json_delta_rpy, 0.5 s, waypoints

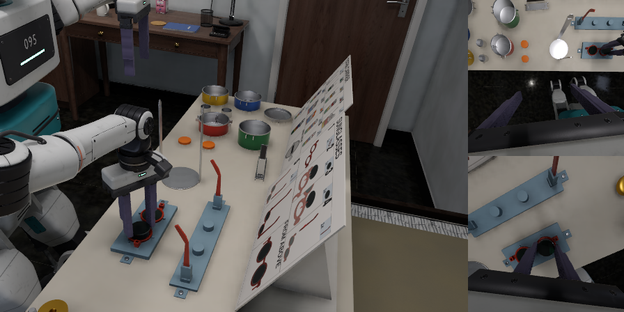R 399 -134 41, 0 0 -100, -70 -72 0, 45. L 309 211 292, 0 0 -100, 0 -100 0, 128. Camera 611 -797 659, -2 85 -53, 99 7 8

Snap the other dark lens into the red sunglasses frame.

{"right": {"position": {"x": -0.8, "y": 0.2, "z": -7.0}, "rotation": {"roll": 0.0, "pitch": 0.0, "yaw": 0.1}, "grip": 0.32}, "left": {"position": {"x": 0.1, "y": -0.2, "z": 0.0}}}
